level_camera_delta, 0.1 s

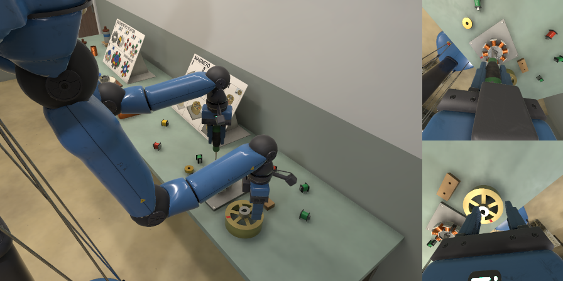R 139 724 651, 0 100 -1, -2 -1 -100, 55. L 22 626 869, 0 100 0, 100 0 -9, 30. Base. Camera 836, 0 59 81, 100 -1 0

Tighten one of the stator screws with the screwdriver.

R500500500 L499499500500450500470 B500500500
